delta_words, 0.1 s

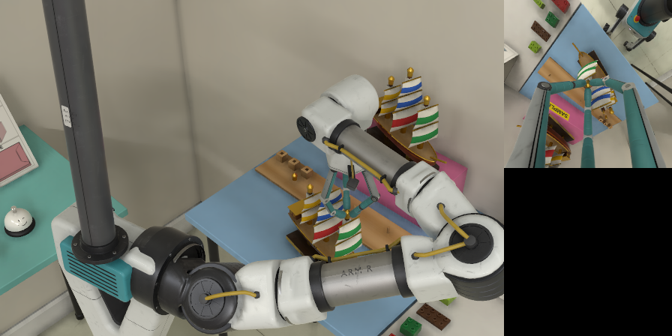R 149 1020 1024, 4 99 9, -86 -2 52, 9, tips 0 -11 199, 10 5 199, -10 6 198. Base. Camera 1230, -3 66 75, 100 4 0

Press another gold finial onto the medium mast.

R right 0 close 9t500507497i492495497m511494496 B500500500
